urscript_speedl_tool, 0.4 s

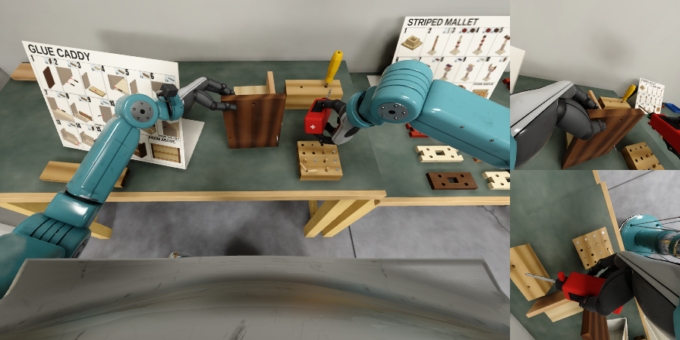R 160 417 373, -42 44 80, 12 90 -43, 35, tips 17 20 124, 30 69 125, 3 71 125. L -57 416 416, 90 45 -2, 0 -4 -100, 11, tips 15 -33 124, 20 -59 125, 4 -60 125. Base. Head 0 62. Camera 1409, 0 88 47, 100 0 0

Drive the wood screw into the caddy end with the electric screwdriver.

speedl(in_tool([-0.052, 0.088, -0.026, -0.06, -0.19, -0.56]), a=5) # right
rq_move(202) # right
set_thumb([0.003, 0.001, 0.000]) # right
set_index([0.000, -0.003, -0.001]) # right
set_middle([0.000, 0.000, 0.000]) # right
speedl(in_tool([0.000, 0.000, 0.000, 0.00, 0.00, 0.00]), a=5) # left
rq_move(255) # left
set_thumb([0.000, 0.000, 0.000]) # left
set_index([0.000, 0.000, 0.000]) # left
set_middle([0.000, 0.000, 0.000]) # left
set_base([0.000, 0.000, 0.000])
set_head([0.00, 0.00])
